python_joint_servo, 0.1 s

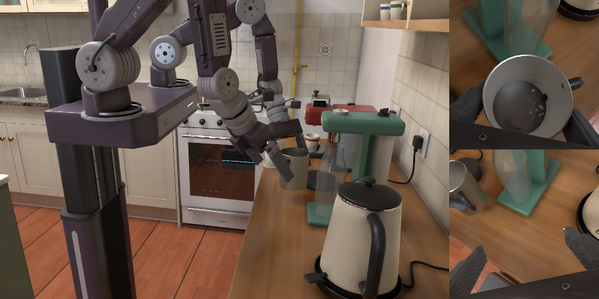R joints 7 34 138 121 30 11, 426 -118 204, 42 38 -82, 67 -74 0, 110. L joints 7 57 115 110 32 14, 482 112 117, 36 -45 -82, -77 -64 0, 87. Torso joints 880. Camera 474 -910 535, -19 92 -34, 98 20 0
right.servo_j([0.121, 0.600, 2.410, 2.119, 0.530, 0.200])
right.gripper.move(0.110)
left.servo_j([0.130, 0.993, 2.002, 1.927, 0.553, 0.243])
left.gripper.move(0.087)
torso.move(0.880)

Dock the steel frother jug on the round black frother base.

right.servo_j([0.121, 0.599, 2.411, 2.121, 0.530, 0.197])
left.servo_j([0.231, 1.021, 1.875, 1.761, 0.527, 0.426])
left.gripper.move(0.077)
